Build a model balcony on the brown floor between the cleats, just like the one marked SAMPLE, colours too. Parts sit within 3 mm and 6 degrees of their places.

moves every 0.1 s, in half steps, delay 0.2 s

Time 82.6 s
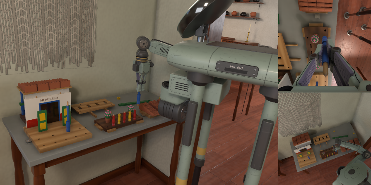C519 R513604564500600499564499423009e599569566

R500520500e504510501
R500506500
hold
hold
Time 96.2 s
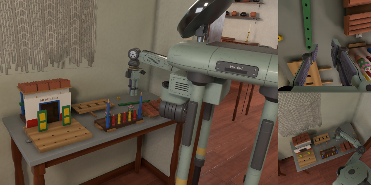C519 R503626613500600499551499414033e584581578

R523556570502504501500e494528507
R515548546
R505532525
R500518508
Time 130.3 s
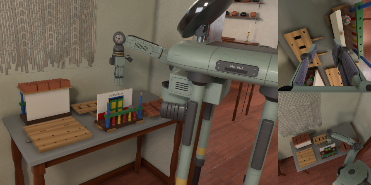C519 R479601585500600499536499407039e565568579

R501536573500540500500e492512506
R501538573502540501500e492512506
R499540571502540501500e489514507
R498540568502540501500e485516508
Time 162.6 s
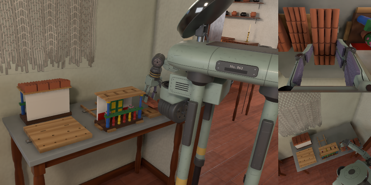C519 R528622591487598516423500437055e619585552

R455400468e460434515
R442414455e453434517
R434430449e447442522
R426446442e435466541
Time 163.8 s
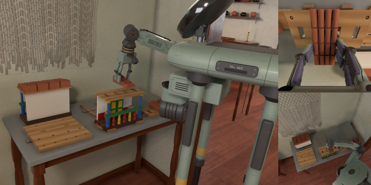C519 R486588558488598516423501437055e577560573

R429524445e420490507
R451530462e435518516
R474526482e460524515
R492516493
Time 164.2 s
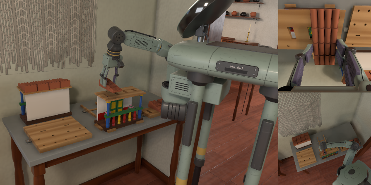C519 R470591546487598516423500436055e558555574

R498506499500500500500
R500500500
hold
hold
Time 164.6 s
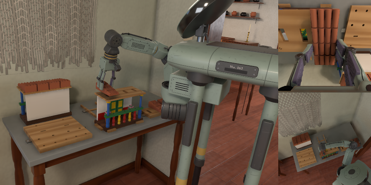C519 R468594544487598516423500436055e553558576

hold
R500508500
R500518500
R500518500
R500514500
R500514500
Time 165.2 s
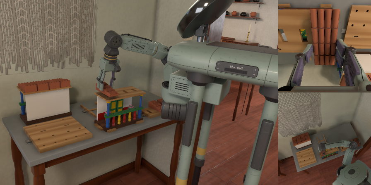C519 R468596544487598516423500436055e553559576

R500514500
R500510500
hold
hold
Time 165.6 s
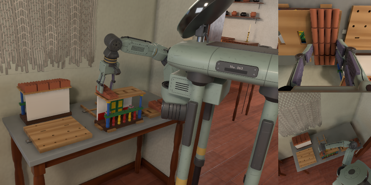C519 R468599544487598516423500436055e553560577

R500500500500500500513
hold
hold
hold
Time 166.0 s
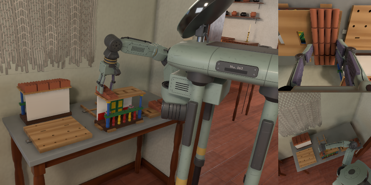C519 R468599544487598516423500436056e553560577

hold
R502482501
R504458501500500500497
R519448514
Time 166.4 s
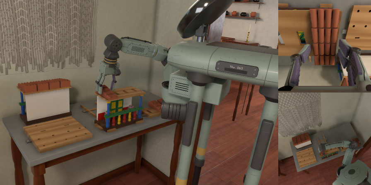C519 R468599544487598516423500436069e553560577

R537456530
R560470550e567514499
R576482560e584526500
R588494568e594538499
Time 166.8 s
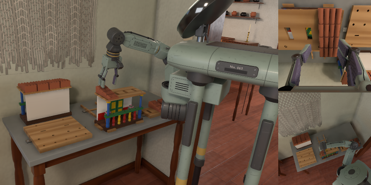C519 R472591547486598516423500436065e557559576

R589500571e606524482
R589508571e613512465
R590514569e612508454
R588524568e602518453
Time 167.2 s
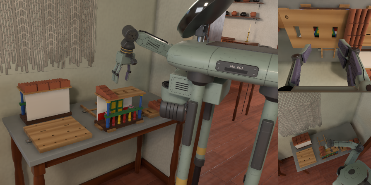C519 R486588559486598516423499436065e576565575

R584530567e594520451
R583540565e586522449
R579544564e579520446
R578554561e568536456
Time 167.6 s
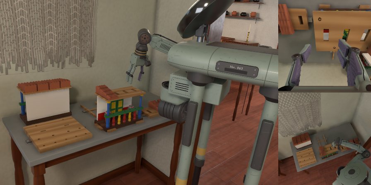C519 R506593575486598516423500436065e598569566

R576560560e558552465
R571566555e548562473
R567572554e544562472
R564574551
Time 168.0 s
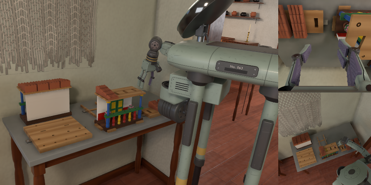C519 R522603588486598516423500436065e613576557

R562576550
R556576544
R545572537
R529556523
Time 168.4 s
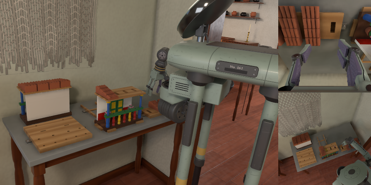C519 R536619599486598516423500436065e621590551

R517540513e506534493
R507522506e501524498
hold
hold
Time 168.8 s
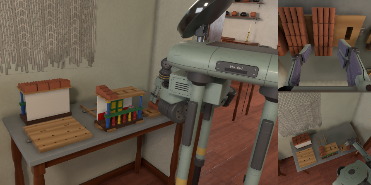C519 R543631604486598516423500436065e624600548

hold
hold
R500508500e497514503
R500520500e494528505
R500532500e498536499
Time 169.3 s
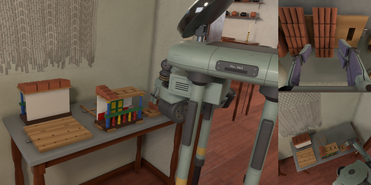C519 R543632604487598516423500436065e624601548

R500536500e496540499
R500526500e496532501
hold
hold
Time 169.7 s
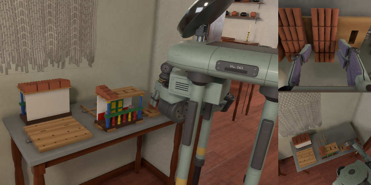C519 R543638604487598516423500436065e623608548

R500498500500500500460
R500500500500500500460
R500500500500500500460
R500500500500500500460
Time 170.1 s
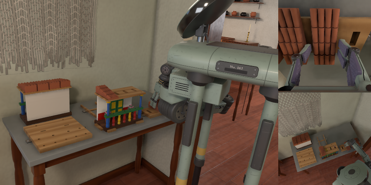C519 R543639604487598516423500436065e623610548

R500500500500500500490
R500500500500500500490
R500500500500500500490
hold
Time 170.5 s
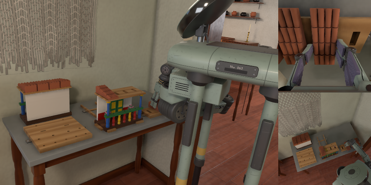C519 R543639604487598516423500436056e623610548

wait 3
R499478498
R493454494e501448504
R478426483498500501500
R463412470497500503500
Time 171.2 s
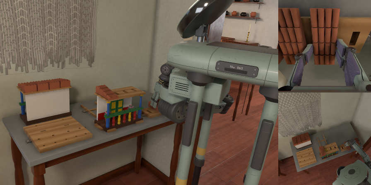C519 R543638604487598516423500436055e623609549

R449404462496500505500e481426521
R444406456496500505500e483394507
R439408452494500507500e477396508
R436414449494500507500e468424517
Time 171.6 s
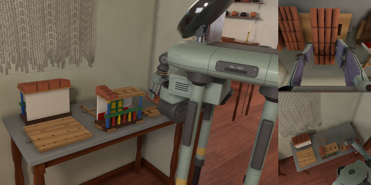C519 R537621599485598515423498436055e621595552

R430420448496500507500e460438523
R427424445496500505500
R424432441496500505500
R418442438496500507500
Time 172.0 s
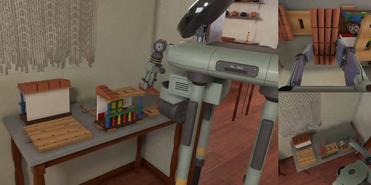C519 R525605590482598512423493436055e614577555

R414452432496500507500
R411462429494500505500
R407476428494500505500e424476544
R406488430496498507500e419492549
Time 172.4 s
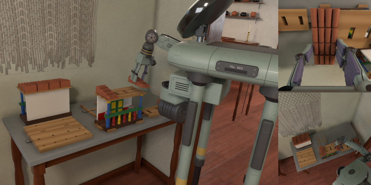C519 R507591576478597509423489437055e603566561

R415506435496498507500e425498542
R426518442496500505500e433500534
R448526459
R471528479
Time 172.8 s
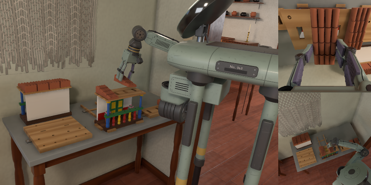C519 R489588561475597506424484437055e587562569

R490518493499500502500
hold
hold
hold
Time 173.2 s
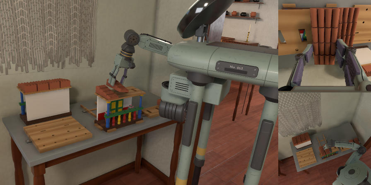C519 R481593555474596505424483437055e580562572

R502508501
R500518500
R500520500
R500514500
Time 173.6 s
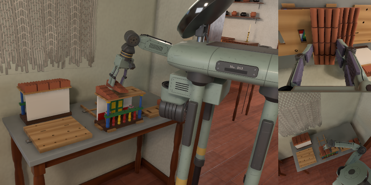C519 R481594555473596505424483437055e581563573

R500512500
R500512500
R500510500
hold
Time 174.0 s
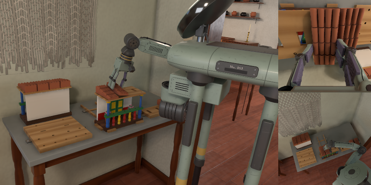C519 R481597555474596505424483437055e581565573

hold
hold
R500500500501500498513
hold
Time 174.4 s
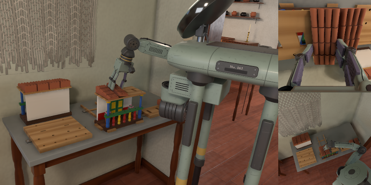C519 R481598555473596506424483437055e581565573

hold
hold
hold
hold
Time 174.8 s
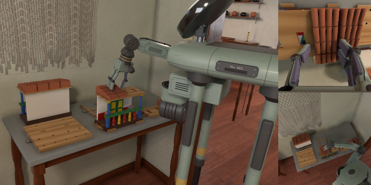C519 R481598555474596506424483437069e581565573

R500488500
R502466501e500484494
R512454510500500500497e507484490
R530456524e522494488
R552472541501500498500e541514487
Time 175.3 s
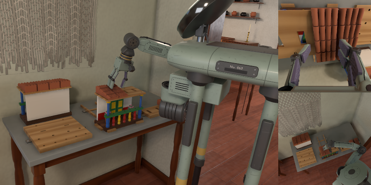C519 R481597555474596506424483437069e581563573

R573490557503500497500e557530486
R582508567504500495500e568542483
R586522568504500495500e568548481
R584534567504500495500e568548475
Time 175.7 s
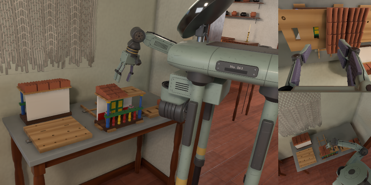C519 R491589563475597507424485437065e588565570

R581540564504500495500e573526457
R583544565504500495500e571524452
R582544562504500495500e563516450
R580546562504500495500e557514450
